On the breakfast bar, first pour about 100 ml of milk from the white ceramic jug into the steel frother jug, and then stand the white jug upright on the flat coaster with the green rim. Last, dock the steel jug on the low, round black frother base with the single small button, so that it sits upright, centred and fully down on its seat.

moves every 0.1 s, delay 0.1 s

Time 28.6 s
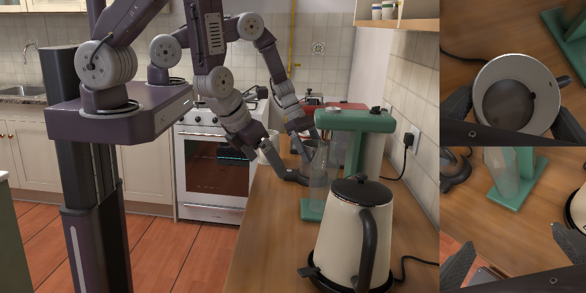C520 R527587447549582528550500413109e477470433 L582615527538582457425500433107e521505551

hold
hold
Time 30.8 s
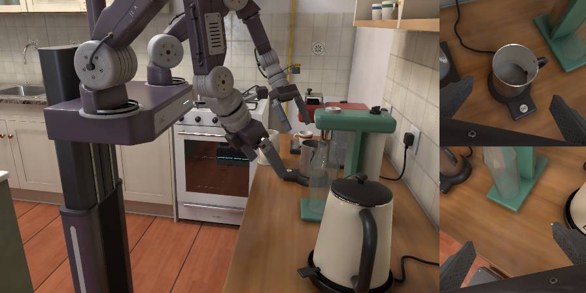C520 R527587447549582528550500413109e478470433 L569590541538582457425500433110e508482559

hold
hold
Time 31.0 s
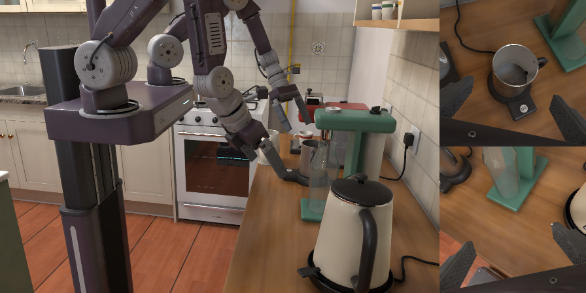C520 R527587447549582528550500413109e478470433 L569590541538582457425500433110e508482559

hold
hold
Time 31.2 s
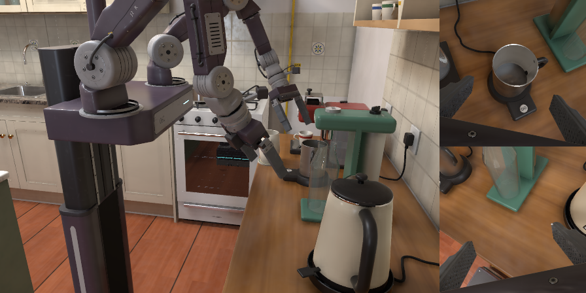C520 R527587447549582528550500413109e477470433 L569590541538582457425500433110e508482559

hold
hold
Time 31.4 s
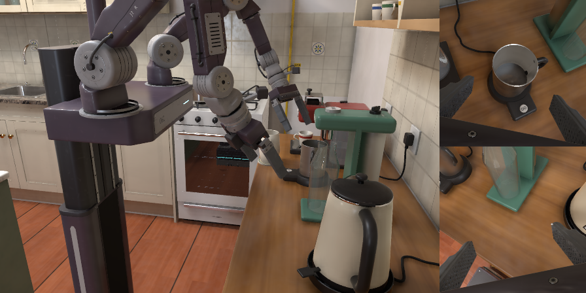C520 R527587447549582528550500413109e477470433 L569590541538582457425500433110e508482559

hold
hold
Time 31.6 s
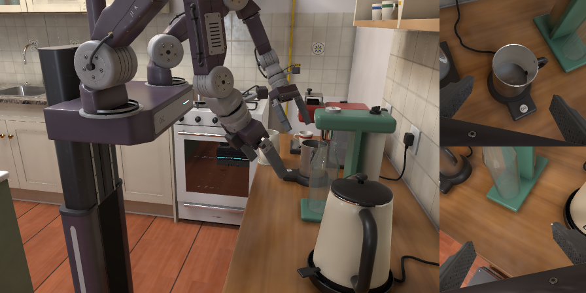C520 R527587447549582528550500413109e477470433 L569590541538582457425500433110e508482559

done
